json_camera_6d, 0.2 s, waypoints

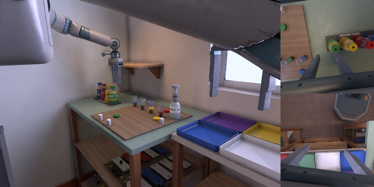R 244 11 455, 3 97 23, -43 -20 88, 128. L -167 -84 1269, 3 97 23, -62 -16 76, 55. Base. Camera 374, -3 -97 -23
{"right": {"position": [0.244, 0.011, 0.455], "rotation": [-0.903, 0.121, -0.412, -0.428, -0.195, 0.882], "gripper": 0.128}, "left": {"position": [-0.167, -0.084, 1.269], "rotation": [-0.781, 0.167, -0.602, -0.624, -0.162, 0.764], "gripper": 0.055}, "base": [0.000, 0.000, 0.000]}

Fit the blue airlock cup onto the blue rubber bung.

{"right": {"position": [0.245, 0.011, 0.456], "rotation": [-0.903, 0.121, -0.412, -0.428, -0.197, 0.882], "gripper": 0.128}, "left": {"position": [-0.112, -0.060, 1.233], "rotation": [-0.758, 0.171, -0.629, -0.651, -0.156, 0.743], "gripper": 0.052}, "base": [0.000, 0.000, 0.000]}
